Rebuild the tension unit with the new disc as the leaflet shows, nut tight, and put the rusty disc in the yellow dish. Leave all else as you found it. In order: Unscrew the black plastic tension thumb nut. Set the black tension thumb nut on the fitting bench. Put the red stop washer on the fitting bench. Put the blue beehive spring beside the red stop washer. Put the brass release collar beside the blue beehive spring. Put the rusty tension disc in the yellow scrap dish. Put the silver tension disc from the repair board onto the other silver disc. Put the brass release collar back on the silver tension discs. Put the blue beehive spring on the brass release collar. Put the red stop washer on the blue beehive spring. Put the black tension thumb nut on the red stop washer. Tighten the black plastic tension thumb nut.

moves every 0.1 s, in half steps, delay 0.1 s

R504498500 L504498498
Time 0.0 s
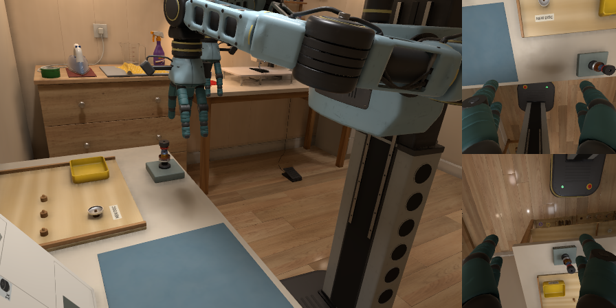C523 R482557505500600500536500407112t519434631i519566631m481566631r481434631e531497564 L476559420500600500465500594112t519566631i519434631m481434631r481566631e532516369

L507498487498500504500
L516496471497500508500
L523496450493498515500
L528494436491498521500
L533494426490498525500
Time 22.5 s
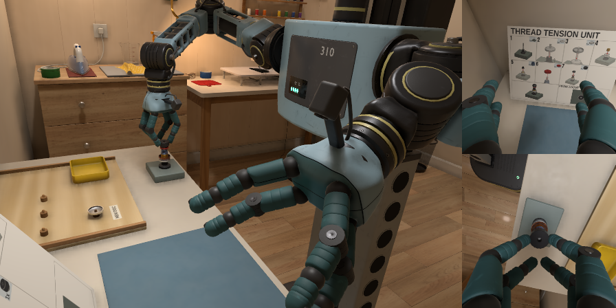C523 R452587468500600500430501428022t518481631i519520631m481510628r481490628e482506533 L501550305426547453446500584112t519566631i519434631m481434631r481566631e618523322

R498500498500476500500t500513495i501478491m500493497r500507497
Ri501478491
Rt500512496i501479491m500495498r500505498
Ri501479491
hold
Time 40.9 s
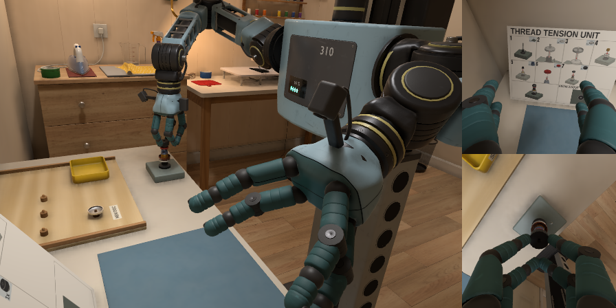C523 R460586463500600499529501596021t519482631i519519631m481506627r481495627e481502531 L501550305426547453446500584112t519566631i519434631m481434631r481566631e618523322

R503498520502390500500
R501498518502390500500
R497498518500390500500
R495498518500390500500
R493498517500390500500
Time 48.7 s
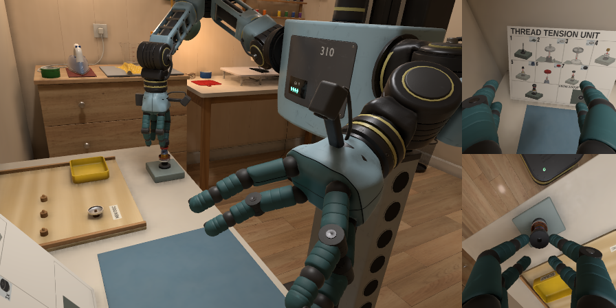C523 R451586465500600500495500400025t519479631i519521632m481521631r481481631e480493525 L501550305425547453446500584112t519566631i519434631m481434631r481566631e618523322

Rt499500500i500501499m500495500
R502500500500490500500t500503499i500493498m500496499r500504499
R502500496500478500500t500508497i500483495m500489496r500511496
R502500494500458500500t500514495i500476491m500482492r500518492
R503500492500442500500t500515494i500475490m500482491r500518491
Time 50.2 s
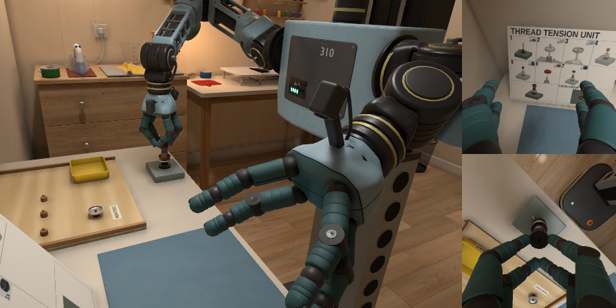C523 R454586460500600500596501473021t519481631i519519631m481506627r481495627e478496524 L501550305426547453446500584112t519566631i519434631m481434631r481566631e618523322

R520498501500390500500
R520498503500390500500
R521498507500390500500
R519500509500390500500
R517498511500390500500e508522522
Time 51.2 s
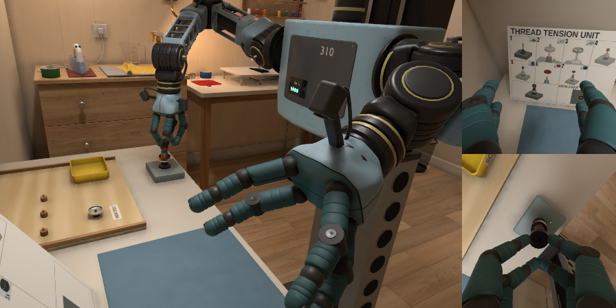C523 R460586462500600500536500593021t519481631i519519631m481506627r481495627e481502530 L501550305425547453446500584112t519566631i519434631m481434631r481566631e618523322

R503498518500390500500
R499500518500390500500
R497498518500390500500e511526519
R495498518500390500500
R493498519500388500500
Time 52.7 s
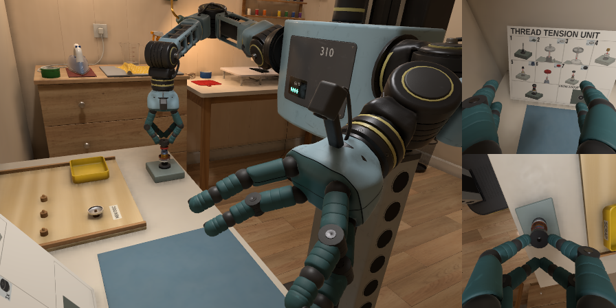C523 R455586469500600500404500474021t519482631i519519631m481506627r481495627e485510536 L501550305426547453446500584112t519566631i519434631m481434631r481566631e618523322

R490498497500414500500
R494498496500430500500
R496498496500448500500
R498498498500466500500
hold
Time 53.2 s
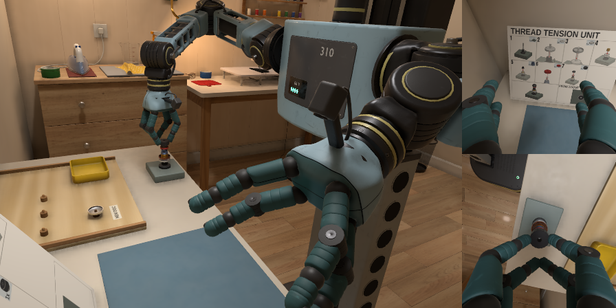C523 R453586468500600501429500430021t519482631i519520632m481506627r481495627e483507534 L501550305426547453446500584112t519566631i519434631m481434631r481566631e618523322

R502498502
hold
hold
hold
hold
hold
R502496502
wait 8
Rt500508498i500486496m500495498r500505498
Rt500499500i500499500m500501500r500501500
Rt500498500i500502500m500502500r500498500
Rt500496500i500504500m500504500r500496500
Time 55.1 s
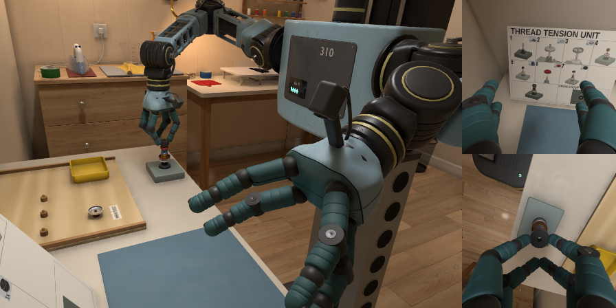C523 R452586468500600501433501426023t519481631i519521632m481507627r481494627e482507534 L501550305426547453446500584112t519566631i519434631m481434631r481566631e618523322

Rt500493500i500506499m500510502r500488502
Rt500495500m500512503r500486503
Rt500498500i500501499m500512503r500487503
Rm500508502r500491502
R502498502500508500500m500505501
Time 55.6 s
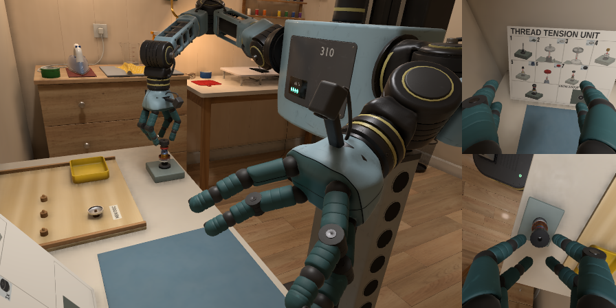C523 R452585468500600501433501426036t519475631i519527631m481519630r481481630e482507534 L501550305426547453446500584112t519566631i519434631m481434631r481566631e618523322

R504498504500522500500m500503501r500497501
R506498506498544500500
R511500507498566502500
R515500509500592502500m500501500r500499500
R519500509500616500500e511522515
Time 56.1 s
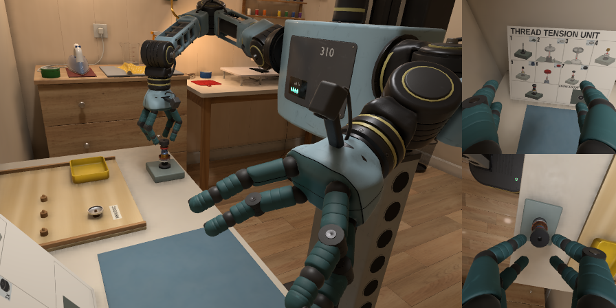C523 R453585468500600500420500440034t519475631i519526631m481524631r481476631e483508535 L501550305425547453446500584112t519566631i519434631m481434631r481566631e618523322

R523500506500634500500
R524500502500644500500
R524500498500648500500
R526500494500648500500
R523500488500650500500
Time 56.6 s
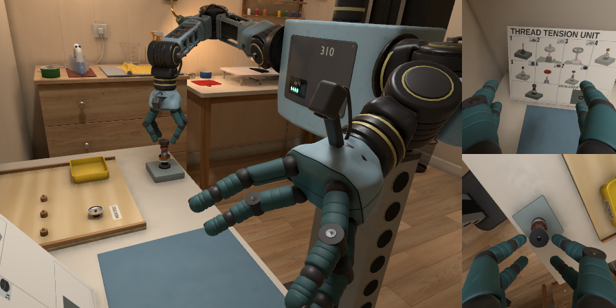C523 R457586469500600500402500520034t519475631i519526631m481525631r481475631e485511537 L501550305425547453446500584112t519566631i519434631m481434631r481566631e618523322

R519500485500650500500e491484489
R515500481500650500500
R511500479500650500500
R506500477500650500500
R502498476498650500500
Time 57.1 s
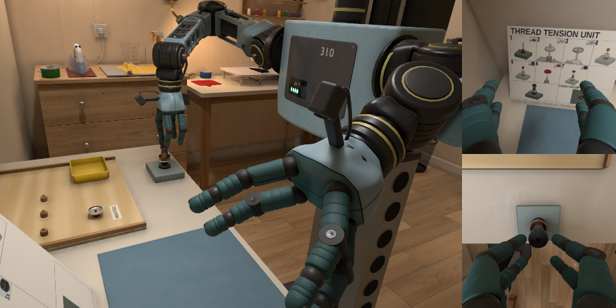C523 R460586466500600500464500593034t519475631i519526631m481525631r481475631e484507535 L501550305426547453446500584112t519566631i519434631m481434631r481566631e618523321

R498498476498650500500
R492498478498650500500e480472471
R489500481500650500500
R483500483500650500500
R481500487500650500500e486482473
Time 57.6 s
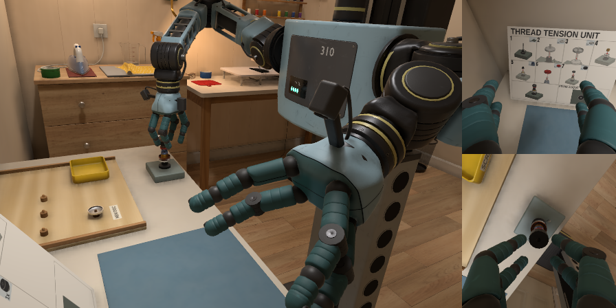C523 R459586461500600500559500581034t519475631i519526631m481525631r481475631e480501529 L501550305425547452446500584112t519566631i519434631m481434631r481566631e618522321

R479500491500650502500
R480498497500650502500
R478498502500650502500
R478498506498650500500
R479500510498650500500e502492496
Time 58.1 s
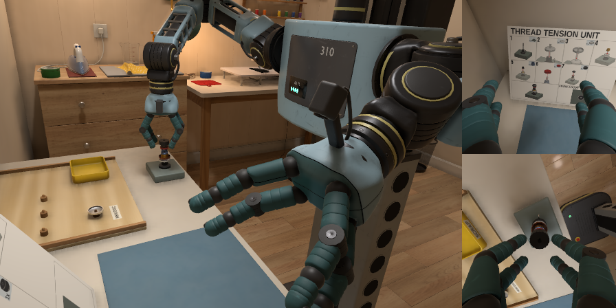C523 R455586460500600500600500494034t519475631i519526631m481525631r481475631e478497525 L501550305426547453446500584112t519566631i519434631m481434631r481566631e618523322

R481500513500650500500
R485500519500650500500
R487500521500642500500
R493500521500628500500
R497500518500606500500e508496505
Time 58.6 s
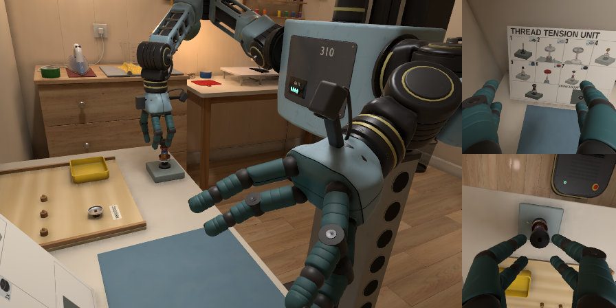C523 R451586462500600500549500413034t519475631i519526631m481525631r481475631e479495524 L501550305426547453446500584112t519566631i519434631m481434631r481566631e618523322

R499498514500582500500
R501500510500558500500
hold
R502500504
hold
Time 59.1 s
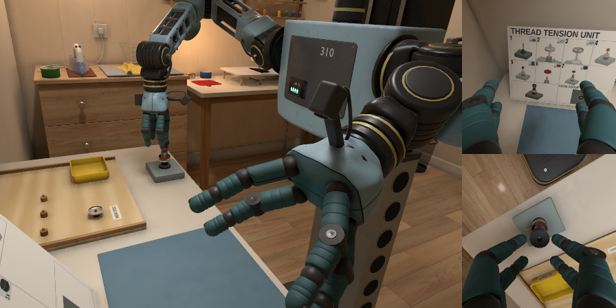C523 R451586465500600500496500400034t519475631i519526631m481525631r481475631e480494525 L501550305426547453446500584112t519566631i519434631m481434631r481566631e618523322

hold
hold
Rt500506500i500494500m500495500r500505500
Rt500510500i500489500
Rt500505500i500495500m500495500r500505500
Rt500502500i500501500m500495500r500505500
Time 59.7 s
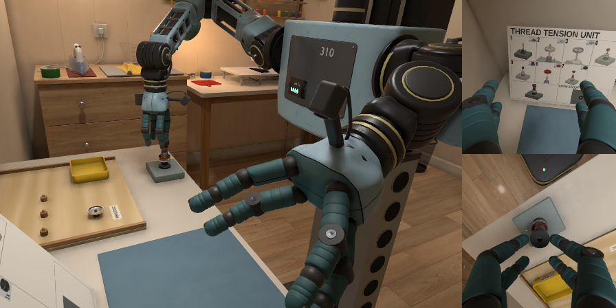C523 R451586465500600500494500400025t519480631i519522631m481522631r481478631e480494525 L501550305426547453446500584112t519566631i519434631m481434631r481566631e618523322

R502500502500498500500t500500499m500495500r500505500
R502500500500490500500t500503499i500494498m500497499r500503499
R502498498500478500500t500509497i500484495m500490496r500510496
R502498494500460500500t500514495i500477491m500483492r500517492
R503498492500442500500t500515494i500475490m500482492r500518492
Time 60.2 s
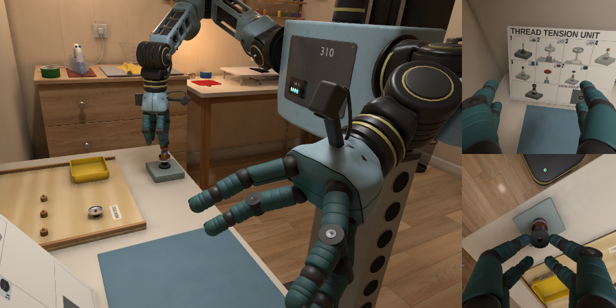C523 R451586465500600500499500400023t519482631i519521631m481515630r481485630e480494525 L501550305426547453446500584112t519566631i519434631m481434631r481566631e618523322

R505498488500422500500t500516494i500475490
R507498485500406500500m500491496
R509498485500396500500
R511498485500392500500
R513498487500392500500
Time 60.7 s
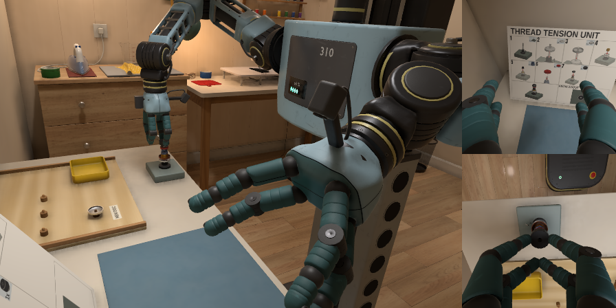C523 R451586462500600500547500412021t519482630i519520631m481506626r481494626e479495524 L501550305426547453446500584112t519566631i519434631m481434631r481566631e618523322

R515498489500390500500
R517496491500390500500
R520496495500390500500e499514508
R520496497500390500500
R520498501500390500500
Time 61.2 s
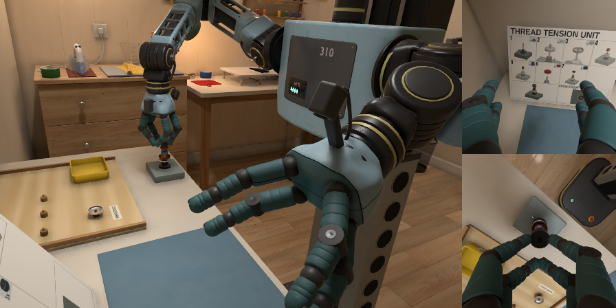C523 R454586460500600500594500466021t519482631i519520631m481506626r481494626e478496524 L501550305426547453446500584112t519566631i519434631m481434631r481566631e618523322

R520498503500390500500
R520498505500390500500
R519498507500390500500
R519498509500390500500
R517498511500390500500
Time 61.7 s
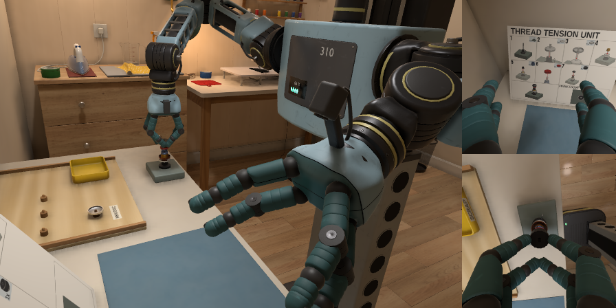C523 R457586460500600500593500538021t519482631i519520631m481506626r481494626e478498526 L501550305426547453446500584112t519566631i519434631m481434631r481566631e618523322

R515498513500390500500
R513498515500390500500e512524523
R511496517500390500500
R509496519500390500500
R505496520500390500500
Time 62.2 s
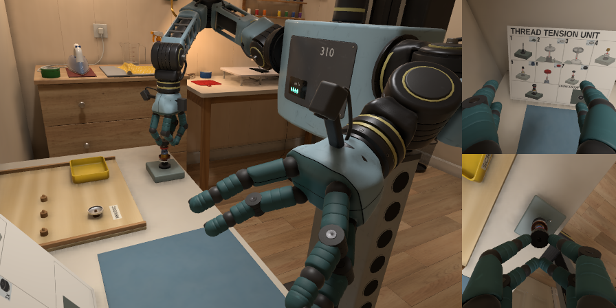C523 R460586462500600500543500590021t519482631i519520631m481506626r481494626e481502530 L501550305425547453446500584112t519566631i519434631m481434631r481566631e618523322

R504496522500390500500
R501498520500390500500
R497498520500390502500
R495498518500390502500
R493498517500390502500e509524515
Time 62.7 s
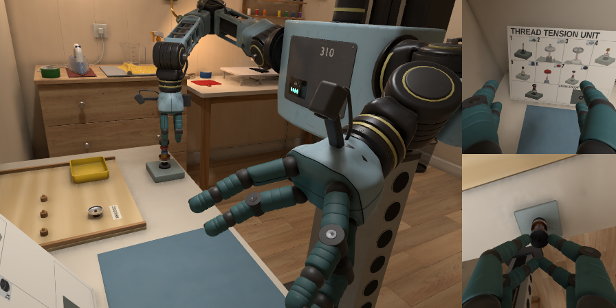C523 R461586465501600499472501596021t519482631i519520631m481506626r481494626e484507535 L501550305425547453446500584112t519566631i519434631m481434631r481566631e618523322

R491496517502390500500
R489496515500390500500
R487496513500390500500
R485496509500390502500
R484496507500388502500
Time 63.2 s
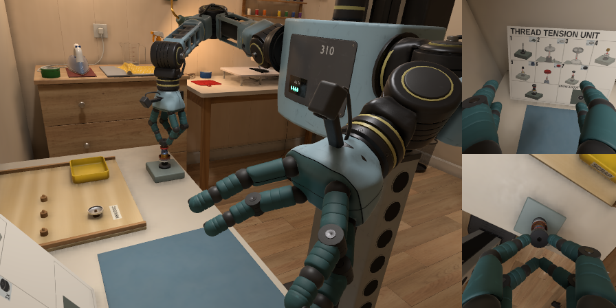C523 R459586468501600500415501552021t519482631i519520631m481506626r481494626e485511537 L501550305425547453446500584112t519566631i519434631m481434631r481566631e618522322

R484498505500388502500e498498496
R484500503500390500500
R484498501500390500500
R484498497500392500500
R486498495500400500500
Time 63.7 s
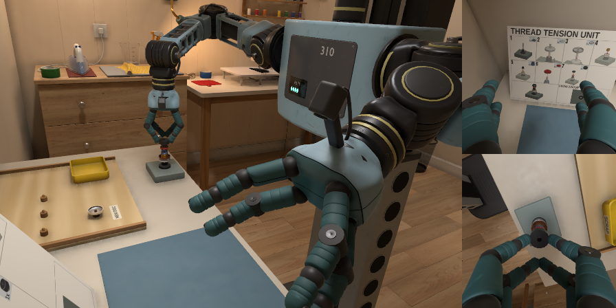C523 R455585469500600500402500481021t519482631i519520631m481506626r481494626e485510537 L501550305426547453446500584112t519566631i519434631m481434631r481566631e618523321

R487498493500414500500
R492498495500432500500
R496498494500448500500
R498498496500466500500
hold
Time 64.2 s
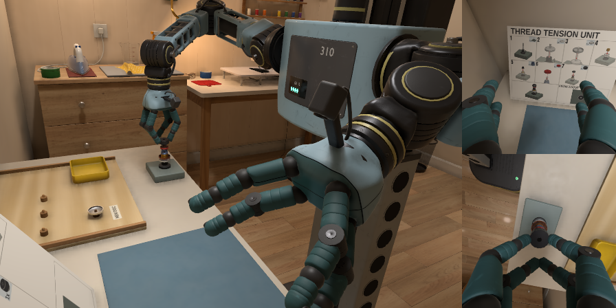C523 R452585468500600500427500432021t519482631i519520631m481506626r481494626e483507534 L501550305426547453446500584112t519566631i519434631m481434631r481566631e618523322

hold
hold
hold
hold
R502494502
R502490502
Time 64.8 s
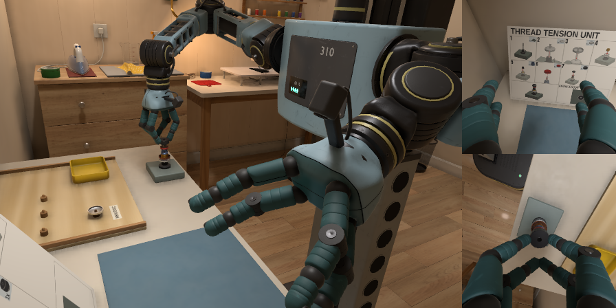C523 R452585468500600500433500426021t519482631i519520631m481506626r481494626e482506534 L501550305426547453446500584112t519566631i519434631m481434631r481566631e618523322

R502486502
R502484502500502500500
R504482502500510500500
R504482504500518500500
R505484508500526500500e509516511
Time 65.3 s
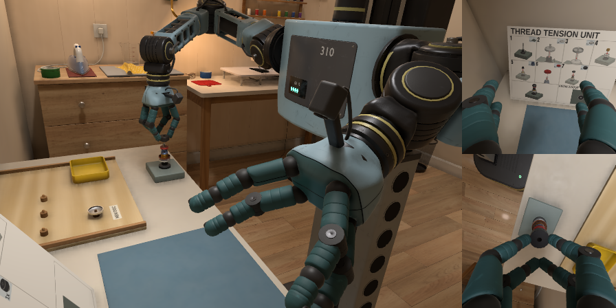C523 R452582468500600500431500428021t519482631i519520631m481506626r481494626e483506534 L501550305426547453446500584112t519566631i519434631m481434631r481566631e618523322

R503486510500532500500
R499490514500536500500
R493492521500538500500
R488494527500540500500
R482494533500540500500
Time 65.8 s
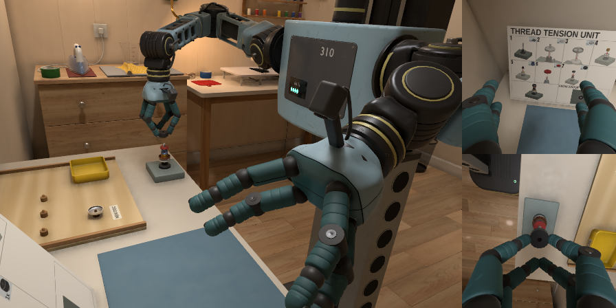C523 R452580470501600500417501444021t519482631i519520631m481506626r481494626e485510537 L501550305425547453446500584112t519566631i519434631m481434631r481566631e618523322

R480494535500542500500
R480496535500544500500
R480500533502544502500
R480504533502546502500
R480508533502546502500
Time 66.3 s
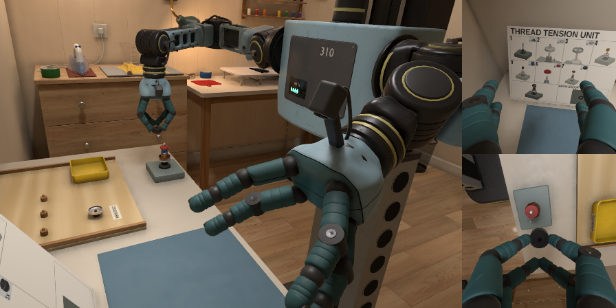C523 R448580477500600500404500470021t519482631i519520631m481506626r481494626e489520541 L501550305425547453446500584112t519566631i519434631m481434631r481566631e618523322

R480512533500546500500
R482516533500548500500e514552505
R482520533500548500500
R482524533502550500500
R480526531502548500500
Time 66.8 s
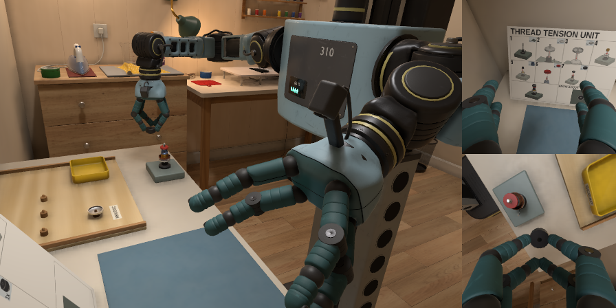C523 R444582483500600499400500502021t519482631i519520631m481506626r481494626e491531542 L501550305425547453446500584112t519566631i519434631m481434631r481566631e618523322

R482528529502550500500
R482530527500550502500
R486532525500550502500i501476490
R488534523500550502500i501476490
R489534521500548500500i501476490
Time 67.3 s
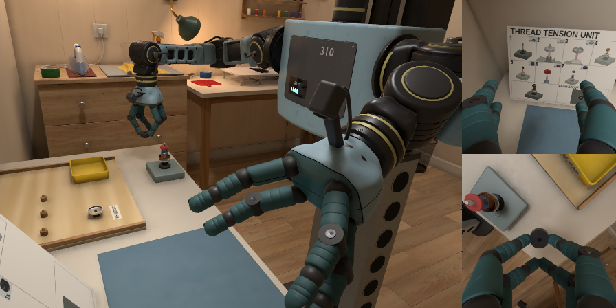C523 R440588488500600500406501534021t519482631i519520631m481506626r481494626e493536543 L501550305425547453446500584112t519566631i519434631m481434631r481566631e618523322

R491532517500548500500i501476490
R495530512500548500500i501476490
R497528508500548502500i501476490
R498526506500548502500i501476490
R500526506500546502500i501476490
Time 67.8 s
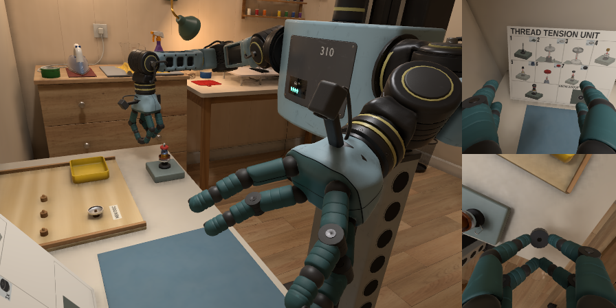C523 R439595491500600499422501563021t519482631i519520631m481506626r481494626e495539543 L501550305426547453446500584112t519566631i519434631m481434631r481566631e618523322

R500528504500546500500i501476490
R502528504500544500500i501476490
R502528502500544500500t499516494i502476490
R502528502500542500500i502476490
R502526498500542500500i502476490
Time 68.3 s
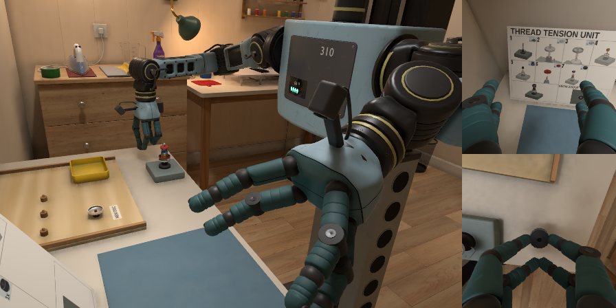C523 R438600491500600500444501583021t519482631i519520631m481506626r481494626e495541542 L501550305426547453446500584112t519566631i519434631m481434631r481566631e618523321

R502524498500540500500i502476490
R502520496500540502500i501476490
R502518496500538502500i501476490
R502514496500536500500i501476490e502520494
R502512496500534500500
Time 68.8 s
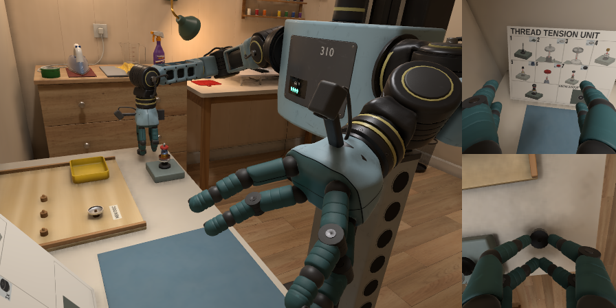C523 R439605491500600500469500595021t518482631i519520631m481506626r481494626e495544542 L501550305426547453446500584112t519566631i519434631m481434631r481566631e618523321

R502506498500524500500
hold
R502500500
hold
hold
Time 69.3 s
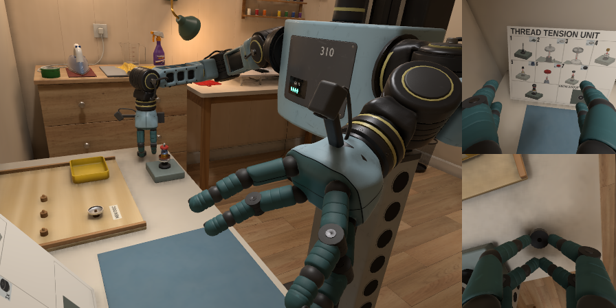C523 R439606490500600500481500598021t518482631i519520631m481506626r481494626e496546541 L501550305426547453446500584112t519566631i519434631m481434631r481566631e618523321

hold
R500500500
R500502502
R500504502
R502506502
R502506502
R502506502
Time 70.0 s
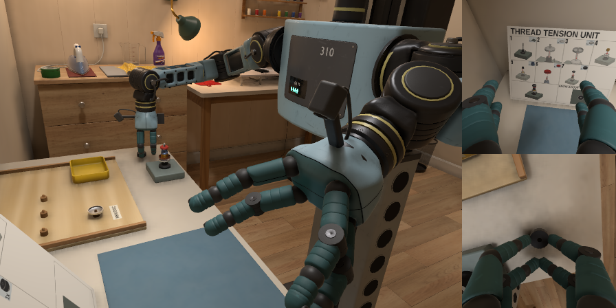C523 R438607490500600500481500598021t518482631i519520631m481506626r481494626e496546541 L501550305426547453446500584112t519566631i519434631m481434631r481566631e618523321

R502506502
R502506500
R502506500
hold
R502506500
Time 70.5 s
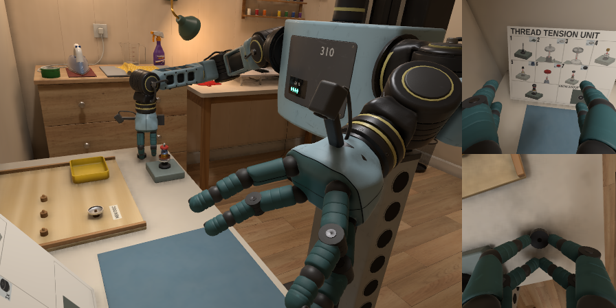C523 R438608490500600500481500598021t518482631i519520631m481506626r481494626e496547541 L501550305425547453446500584112t519566631i519434631m481434631r481566631e618523321

R502498500
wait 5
Rt500509497i500486495m500495498r500505498
Rt500501500i500499500m500499500r500501500
Rt500498500i500502500m500502500r500498500
Rt500496500i500503500m500504500r500496500
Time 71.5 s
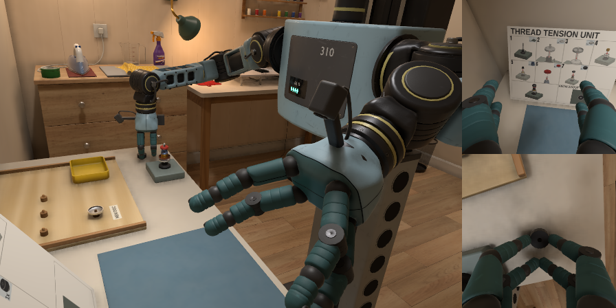C523 R438608490500600500481500598023t518482631i519521631m481506627r481494627e496547541 L501550305426547453446500584112t519566631i519434631m481434631r481566631e618523321

Rt500494499i500506499m500510501r500490501
Rt500494500m500513503r500487503
Rt500497500i500501500m500512503r500488503
Rm500509503r500491503
Rr500494502
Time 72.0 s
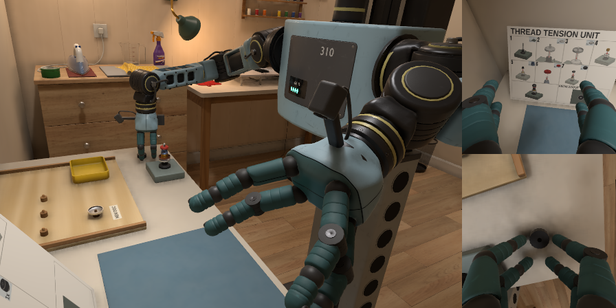C523 R438608490500600500481500598036t518475631i519527631m481519629r481481629e496547541 L501550305426547453446500584112t519566631i519434631m481434631r481566631e618523321

R502496500m500504501
R502492502
R502488502
R502486502500502500500r500499500
R500482500500506500500
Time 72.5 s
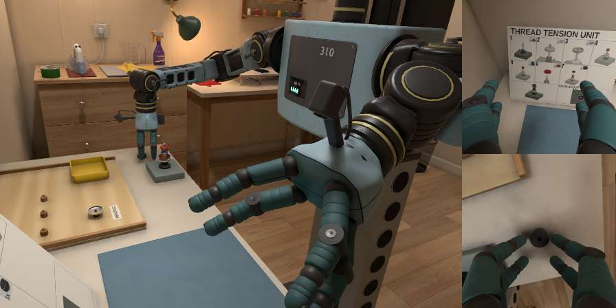C523 R439607490500600500481500598034t518475631i519525631m481525631r481476631e496546541 L501550305426547453446500584112t519566631i519434631m481434631r481566631e618523321

R502480498500512500500
R502478496500522500500
R504474496500530500500
R502472494500534500500
R502468494500538500500
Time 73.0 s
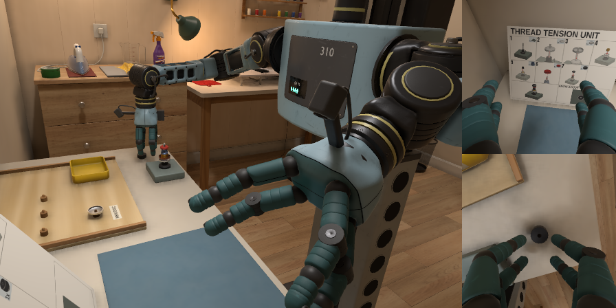C523 R438603490500600500490500600034t518475631i519525631m481525631r481475631e495546541 L501550305426547453446500584112t519566631i519434631m481434631r481566631e618523321

R504468494500540500500
R506466494500540500500
R507464489500542500500
R507462487500544500500
R507462485500544500500e491506493
